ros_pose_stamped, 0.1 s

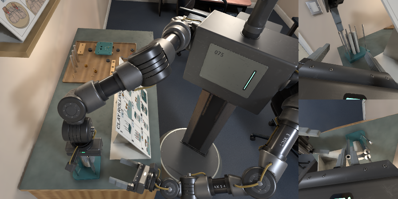R 646 -277 186, 0 0 -100, 58 -81 0, 13. L 600 -182 121, 29 -96 0, -83 -25 -50, 110. Base. Camera 808 41 920, -56 -31 -77, -56 83 7
right_pose: {position: {x: 0.6456, y: -0.2766, z: 0.1859}, orientation: {x: -0.953, y: -0.304, z: 0.000, w: 0.001}}
right_gripper: {position: 0.0133}
left_pose: {position: {x: 0.6000, y: -0.1820, z: 0.1212}, orientation: {x: 0.438, y: -0.553, z: 0.659, w: 0.262}}
left_gripper: {position: 0.1100}
base: {forward: 0.0000, left: 0.0000, turn_left: 0.000}

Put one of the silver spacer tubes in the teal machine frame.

right_pose: {position: {x: 0.6467, y: -0.2771, z: 0.1630}, orientation: {x: -0.952, y: -0.305, z: -0.002, w: -0.001}}
right_gripper: {position: 0.0005}
left_pose: {position: {x: 0.6002, y: -0.1824, z: 0.1209}, orientation: {x: 0.438, y: -0.553, z: 0.658, w: 0.262}}
